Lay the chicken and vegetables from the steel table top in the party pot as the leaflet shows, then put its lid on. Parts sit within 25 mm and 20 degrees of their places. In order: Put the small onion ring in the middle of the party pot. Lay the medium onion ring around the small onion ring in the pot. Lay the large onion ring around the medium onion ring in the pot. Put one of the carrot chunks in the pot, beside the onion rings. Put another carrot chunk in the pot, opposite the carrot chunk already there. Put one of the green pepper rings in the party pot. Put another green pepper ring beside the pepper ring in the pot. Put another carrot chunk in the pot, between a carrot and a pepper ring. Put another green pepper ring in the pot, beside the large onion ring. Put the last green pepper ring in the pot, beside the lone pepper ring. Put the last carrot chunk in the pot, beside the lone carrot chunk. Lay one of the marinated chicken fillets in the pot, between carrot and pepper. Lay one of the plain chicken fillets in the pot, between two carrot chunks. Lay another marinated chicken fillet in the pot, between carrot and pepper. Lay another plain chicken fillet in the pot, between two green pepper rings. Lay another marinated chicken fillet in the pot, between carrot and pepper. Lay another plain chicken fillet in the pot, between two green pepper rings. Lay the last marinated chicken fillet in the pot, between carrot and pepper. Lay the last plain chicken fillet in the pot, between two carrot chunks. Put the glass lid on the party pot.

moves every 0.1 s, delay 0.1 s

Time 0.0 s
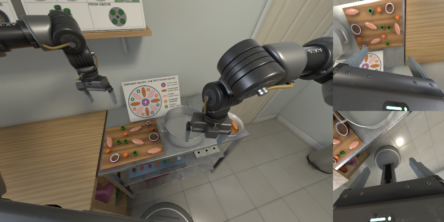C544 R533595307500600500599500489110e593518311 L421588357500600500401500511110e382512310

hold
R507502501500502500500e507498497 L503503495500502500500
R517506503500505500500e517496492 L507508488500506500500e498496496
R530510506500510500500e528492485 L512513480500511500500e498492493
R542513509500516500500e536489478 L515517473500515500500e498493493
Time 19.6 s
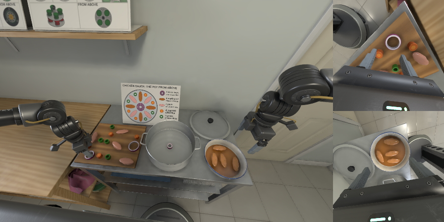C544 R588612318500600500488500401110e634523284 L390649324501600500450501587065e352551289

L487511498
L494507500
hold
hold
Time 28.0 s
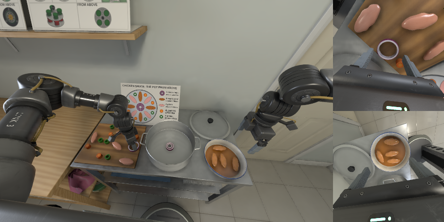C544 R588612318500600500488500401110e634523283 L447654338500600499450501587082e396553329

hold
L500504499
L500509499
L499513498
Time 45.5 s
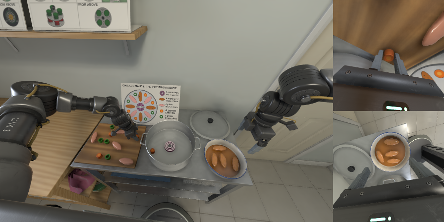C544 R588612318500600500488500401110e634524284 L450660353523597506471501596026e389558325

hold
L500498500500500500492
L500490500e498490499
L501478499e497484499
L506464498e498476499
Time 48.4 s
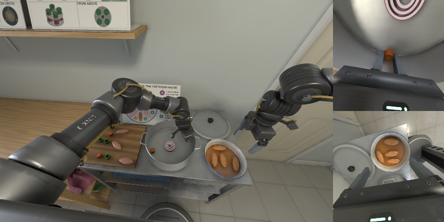C544 R588611318500600500488500401110e634523283 L531656347523597507471500596025e461560332

L499508499
L499511499
L499512499
L499510500
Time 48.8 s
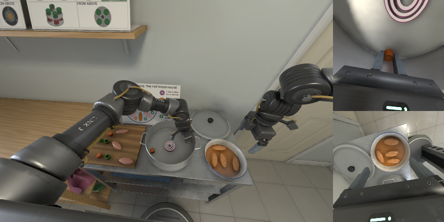C544 R588611318500600500488500401110e634523283 L531659346523597507471500596025e462562332

L499506501500500500515
L500503500500500500509
hold
hold
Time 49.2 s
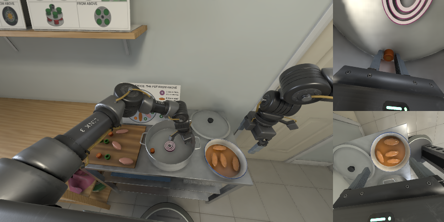C544 R588611318500600500488500401110e634523283 L531662346523597507471500596034e462564332

L499498500
L495490500
L489480500
L476472501500501500500e475476509
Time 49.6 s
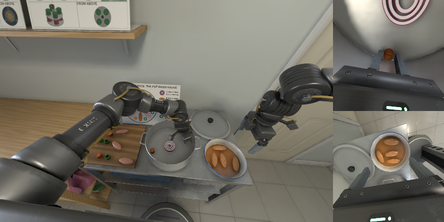C544 R588612318500600500488500401110e634523283 L529659346523597507470500596034e461563332

L464471500500502500508e462472509
L457472500500503500500
L453475501499504500500
L452478500499504500500
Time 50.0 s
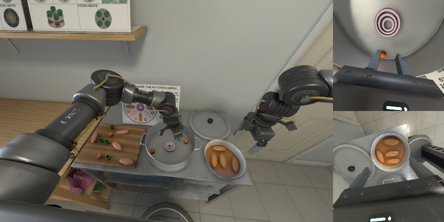C544 R588613318500600500488500401110e634524284 L514649346523597506474500596042e446554336

L451479499500504500500e452478499
L450480498500504500500
L448481497499505501500
L447484498499505501500
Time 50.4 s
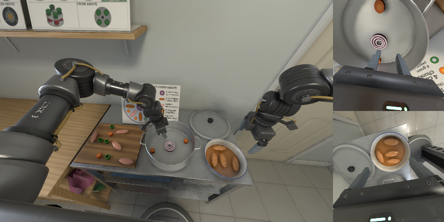C544 R588612318500600500488500401110e634523283 L493638346524597505479500598042e424544336

L446488500499504500500
L446492500500504500500e450491484
L448497499500505500500e454492482
L450500497500505500500
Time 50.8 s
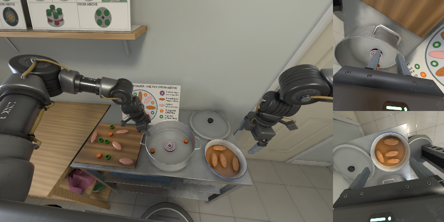C544 R588612318500600500488500401110e634524283 L470634346524597503486500599042e402540330

L451501497499504501500
L449502499499504501500
L447504500500505500500
L448508500500504500500e463504475
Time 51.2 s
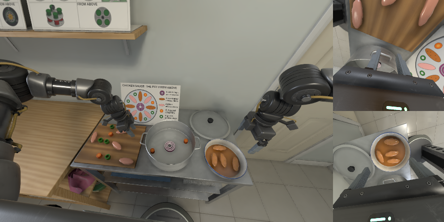C544 R588612318500600500488500401110e634523283 L448635345524597501493501600042e384539322

L448513500500504500500e468505476
L448515499500504500500
L449516499500504501500e471517475
L450518500500504501500e477518478
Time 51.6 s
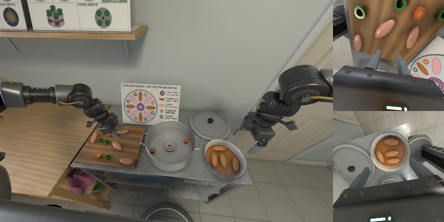C544 R588612318500600500488500401110e634524284 L426640345524597500499500600042e369542311

L453520501500503500500e483513482
L460519501500502500500e487510486
L469516501500502501500e489513490
L480515501
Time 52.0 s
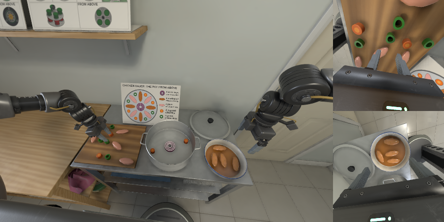C544 R588612318500600500488500401110e634523283 L408648346524597498504501600042e361548303

L490513500
L496508500
hold
hold
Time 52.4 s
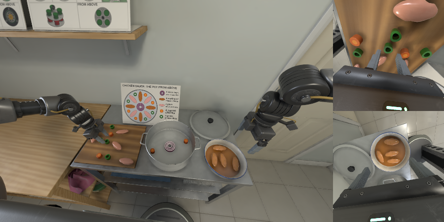C544 R588612318500600500488500401110e634523283 L403653346524597498505501600042e360553301

hold
L499505499
L499511498
L499515497
L500515498
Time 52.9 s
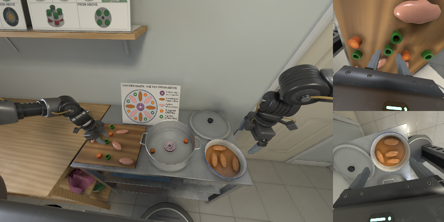C544 R588612318500600500488500401110e634523284 L403656345523597498504501600042e360554302

L500511499
L500507498500500500479
L500503499
L500502500
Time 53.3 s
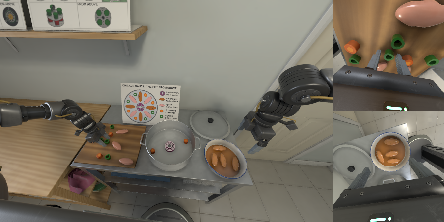C544 R588612318500600500488500401110e634523283 L403660345523597498504501600038e361556302

hold
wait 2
L500499500500500500491
L502490500
L507478499
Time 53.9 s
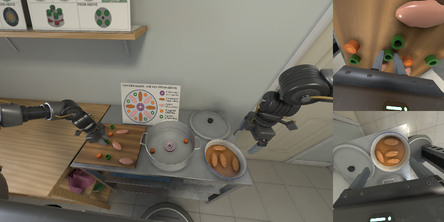C544 R588612318500600500488500401110e634523284 L403660345523597498504501600027e361557302

L519469496500502500500
L532467494500503500500
L541470495500504500500e511483513
L547474495500505499500
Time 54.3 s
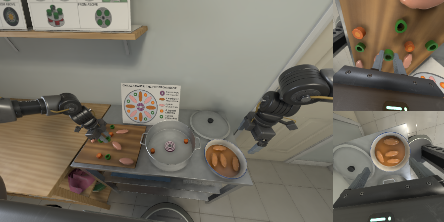C544 R588612318500600500488500401110e634523284 L410649343523597498507500600027e361552302

L550478494499505499500
L551482493499505500500
L551485493500505500500
L550488492500506500500e529491525
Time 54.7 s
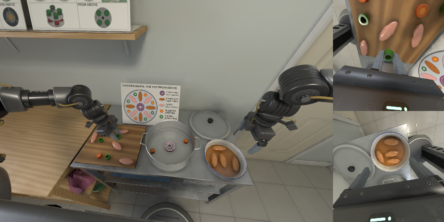C544 R588612318500600500488500401110e634524284 L431639341523597496514500599027e369546311

L551489491500506500500e535491526
L552490491500505500500e539493526
L553494492500505499500e540496524
L554498492500506499500
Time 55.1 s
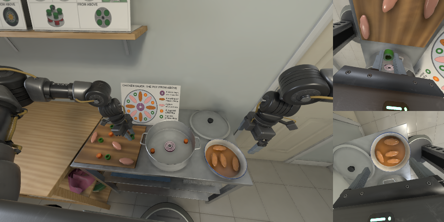C544 R588612318500600500488500401110e634523284 L453634337522597495522500598027e384543322

L553502492499506500500
L552505492500506500500
L551509491500506499500
L552510491500505499500e550509514
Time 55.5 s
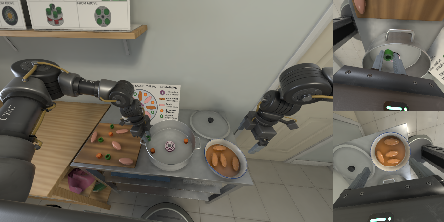C544 R588611318500600500488500401110e634523283 L476634333522597492530501595027e404543332

L552514492500505500500e553510512
L552517493501505500500e553512509
L551519492500505500500e552516505
L549518492500505500500e551516501
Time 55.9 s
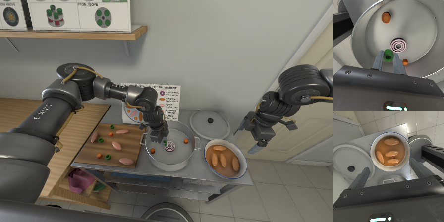C544 R588612318500600500488500401110e634524284 L498641330522597490538501593027e427549336

L548519492501505499500e549516498
L546519493501504499500e547515495
L538518494500503500500
L530517495500503500500
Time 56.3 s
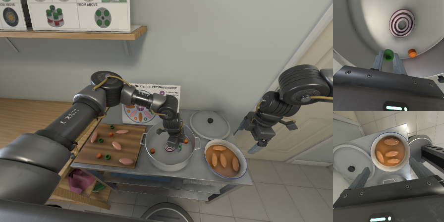C544 R588612318500600500488500401110e634523283 L519649327521597489544501590027e448555336

L520515498
L511514499
L504508500
hold
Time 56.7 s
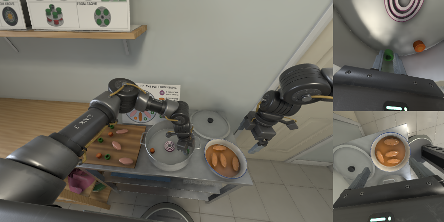C544 R588612318500600500488500401110e634523283 L528655325520597488547501589027e459561333

hold
hold
L500504499
L500509499
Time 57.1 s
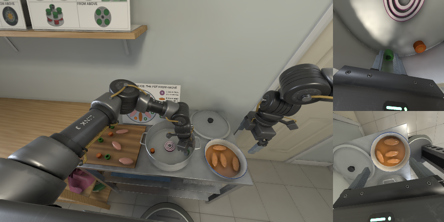C544 R588612318500600500488500401110e634523283 L529656325521597488546501589027e459561333

L500512499
L500511500
L499508499
L499505499500500500514
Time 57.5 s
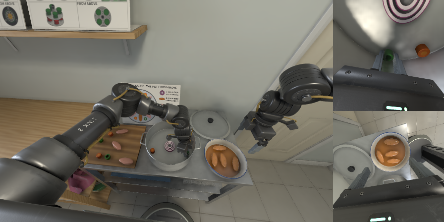C544 R588612318500600500488500401110e634523283 L529661325521597488546501589027e460565332

L499503500500500500508
hold
hold
L499498500
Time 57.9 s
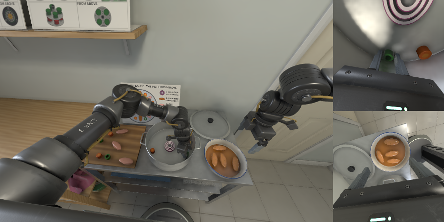C544 R588612318500600500488500401110e634523283 L529662325521597488547501589035e460566332

L496489500
L490480500
L476474499500502500500
L462472498500504500507e463475509
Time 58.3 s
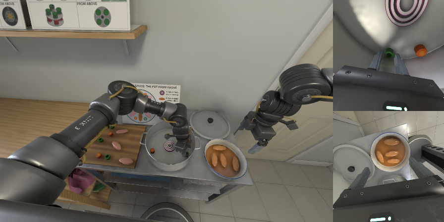C544 R588612318500600500488500401110e634523283 L525656325521597488547501588035e457563333

L454471498500505500500e456473508
L452472497500506500500e454473506
L453476497499506500500e454479502
L453478498499506500500e454479499
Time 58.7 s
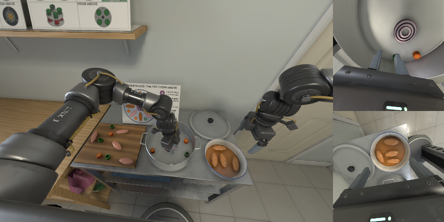C544 R588612318500600500488500401110e634524283 L507645324520597488553500585035e440553337

L451481498499507500500
L450481498500507501500
L449483496500507501500
L448486495499507500500
